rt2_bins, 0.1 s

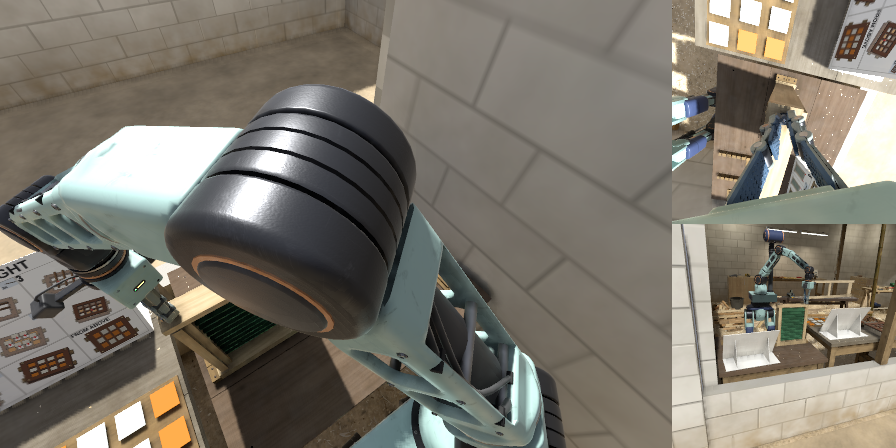R 455 331 408, 1 -1 -100, 88 48 0, 13. Base. Camera 112 182 948, 50 -34 -79, -54 -84 1

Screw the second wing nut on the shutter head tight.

0 128 128 128 128 128 128 198 128 128 128
